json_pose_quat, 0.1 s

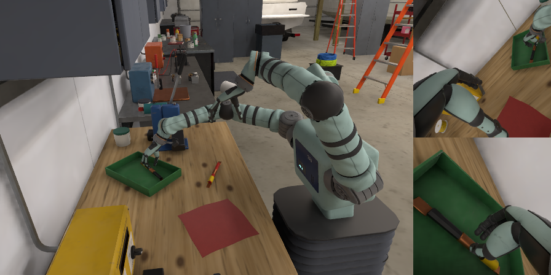R 704 -324 44, 5 -9 -99, 91 42 0, 15, tips 12 25 104, 18 52 105, 3 54 105. L 404 -35 373, 0 0 -100, -100 0 0, 81, tips 13 10 103, 18 -89 104, 3 -90 105. Camera 566 845 727, -10 -90 -43, -99 12 -3
{"right": {"position": [0.704, -0.324, 0.044], "rotation": [0.044, 0.538, 0.842, -0.027], "gripper": 0.015, "thumb": [0.012, 0.025, 0.104], "index": [0.018, 0.052, 0.105], "middle": [0.003, 0.054, 0.105]}, "left": {"position": [0.404, -0.035, 0.373], "rotation": [0.002, -0.707, 0.707, 0.000], "gripper": 0.081, "thumb": [0.013, 0.010, 0.103], "index": [0.018, -0.089, 0.104], "middle": [0.003, -0.090, 0.105]}}

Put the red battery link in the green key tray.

{"right": {"position": [0.676, -0.318, 0.082], "rotation": [0.046, 0.602, 0.797, -0.030], "gripper": 0.036, "thumb": [0.013, 0.012, 0.104], "index": [0.018, 0.066, 0.105], "middle": [0.003, 0.067, 0.105]}, "left": {"position": [0.404, -0.034, 0.373]}}
